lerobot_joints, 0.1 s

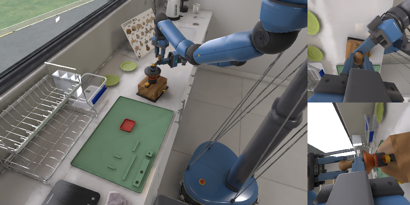R joints 4 11 67 97 -59 -14, 619 -61 1036, 58 81 0, 0 0 -100, 0. L joints -27 47 58 0 -105 -63, 618 -61 1085, 0 0 -100, -100 0 0, 30. Torso joints 822. Base. Camera 91 845 1737, 37 -59 -71, -84 -54 1
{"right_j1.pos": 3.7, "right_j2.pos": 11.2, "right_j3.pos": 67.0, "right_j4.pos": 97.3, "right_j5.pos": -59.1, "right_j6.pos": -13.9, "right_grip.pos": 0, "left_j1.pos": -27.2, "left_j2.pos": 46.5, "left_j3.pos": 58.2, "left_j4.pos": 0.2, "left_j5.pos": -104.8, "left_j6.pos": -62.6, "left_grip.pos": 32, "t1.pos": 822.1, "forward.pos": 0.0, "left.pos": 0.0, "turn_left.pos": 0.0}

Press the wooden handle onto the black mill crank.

{"right_j1.pos": 3.7, "right_j2.pos": 11.2, "right_j3.pos": 67.0, "right_j4.pos": 97.4, "right_j5.pos": -59.1, "right_j6.pos": -14.0, "right_grip.pos": 0, "left_j1.pos": -27.2, "left_j2.pos": 46.4, "left_j3.pos": 58.3, "left_j4.pos": 0.2, "left_j5.pos": -104.7, "left_j6.pos": -62.6, "left_grip.pos": 0, "t1.pos": 822.1, "forward.pos": 0.0, "left.pos": 0.0, "turn_left.pos": 0.0}
